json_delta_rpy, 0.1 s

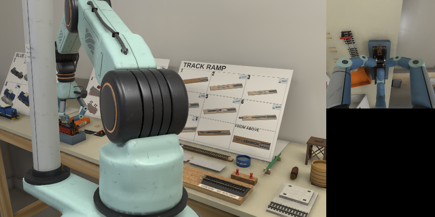R 269 606 76, -3 1 -100, -87 48 3, 18, tips 0 -20 133, 16 10 133, -11 7 130. Base. Camera -391 -340 451, 76 59 -29, 61 -79 -2

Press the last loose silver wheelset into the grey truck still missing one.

{"arm": {"position": {"x": 1.1, "y": 0.0, "z": -0.5}, "grip": 0.03}}
